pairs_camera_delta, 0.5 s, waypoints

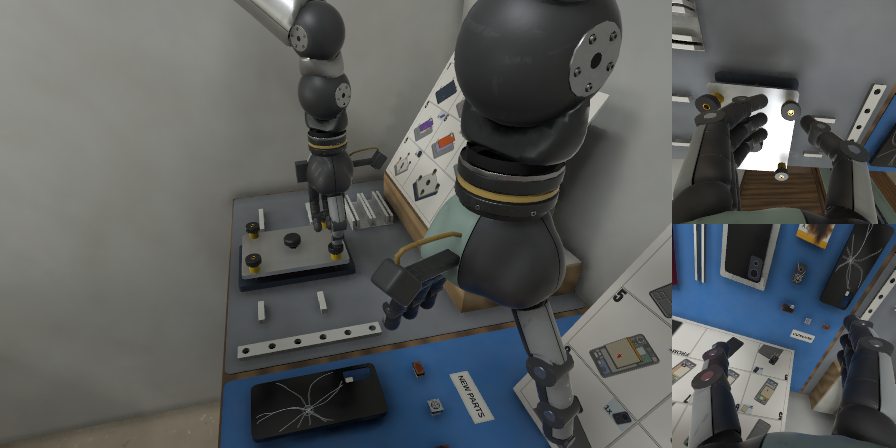R 113 108 331, 5 85 53, -57 -41 71, 126, tips 0 -75 145, 23 74 147, 0 74 147, -23 74 147. L -5 9 696, 5 85 52, 21 50 -84, 38, tips 0 28 145, 23 -27 147, 0 -27 147, -23 -27 147. Base. Camera 464, -5 -85 -53

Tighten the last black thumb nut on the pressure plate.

R: position x=+0 y=+0 z=+0 thumb thumb_x=+0 thumb_y=+0 thumb_z=+0 index index_x=+0 index_y=+0 index_z=+0 middle middle_x=+0 middle_y=+0 middle_z=+0 ring ring_x=+0 ring_y=+0 ring_z=+0 | L: position x=-3 y=-14 z=+17 rotation rx=-3.1 ry=-52.4 rz=-32.3 grip=+1 thumb thumb_x=+0 thumb_y=+1 thumb_z=+0 index index_x=+0 index_y=+0 index_z=+0 middle middle_x=+0 middle_y=+0 middle_z=+0 ring ring_x=+0 ring_y=+0 ring_z=+0 | base forward=+0 left=+0 turn_left=+0.0
